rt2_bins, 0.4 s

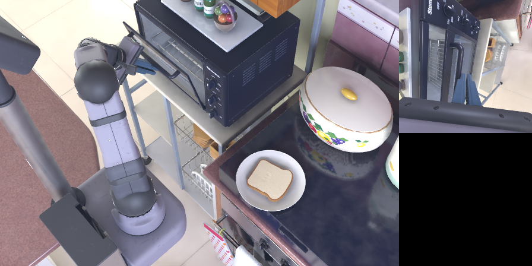R 383 346 221, 62 0 -78, -78 0 -62, 4. Camera -147 -548 1426, 33 43 -84, 74 -67 -5

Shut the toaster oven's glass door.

0 155 127 136 128 137 128 240
